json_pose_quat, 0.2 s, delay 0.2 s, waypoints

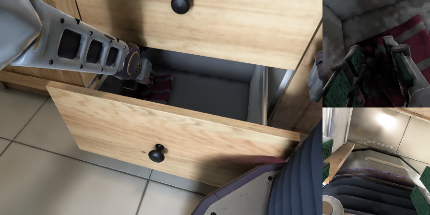R 347 53 346, 0 0 -100, 0 -100 0, 112. L 517 478 141, 62 4 -78, 3 -100 -3, 30. Camera 26 261 616, 62 21 -75, 29 -96 -2
{"right": {"position": [0.347, 0.053, 0.346], "rotation": [0.001, 1.000, 0.000, -0.001], "gripper": 0.112}, "left": {"position": [0.517, 0.478, 0.141], "rotation": [0.018, -0.944, -0.010, -0.330], "gripper": 0.030}}

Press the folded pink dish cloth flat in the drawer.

{"left": {"position": [0.516, 0.490, 0.145], "rotation": [0.038, -0.942, -0.010, -0.334], "gripper": 0.021}}
